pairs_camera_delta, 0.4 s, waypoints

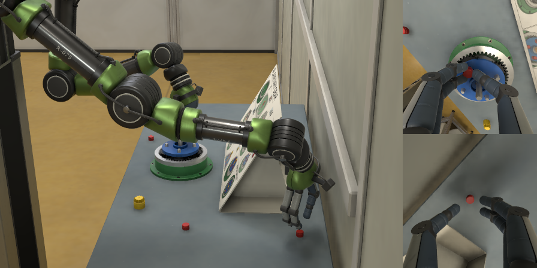R 234 197 1560, 2 92 40, -66 31 -68, 34, tips 0 -26 145, 12 25 146, -12 25 147. L -55 -2 1936, -6 89 46, 77 34 -55, 6, tips 0 12 145, 12 -12 147, -12 -11 146. Base. Camera 852, -2 -92 -39

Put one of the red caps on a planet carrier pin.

R: position x=+0 y=+0 z=+0 grip=+1 thumb thumb_x=+0 thumb_y=+0 thumb_z=+0 index index_x=+0 index_y=+0 index_z=+0 middle middle_x=+0 middle_y=+0 middle_z=+0 | L: position x=+0 y=+5 z=+2 grip=-6 thumb thumb_x=+0 thumb_y=-11 thumb_z=-4 index index_x=+0 index_y=+12 index_z=-5 middle middle_x=+0 middle_y=+9 middle_z=-3 | base forward=+0 left=+0 turn_left=+0.0
